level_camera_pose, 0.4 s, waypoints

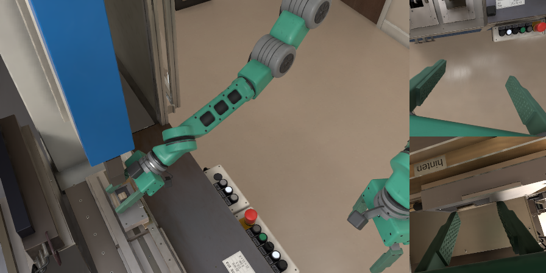R -239 915 557, -73 54 -42, 49 0 -87, 61. L 329 744 360, -7 100 -2, -13 1 99, 104. Base. Camera 1022, 0 76 65, 100 0 0
R440729389427554458549500413061 L582686340493600498487501599104 B500500500

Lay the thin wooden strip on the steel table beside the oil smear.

R440727389427554458549500413052
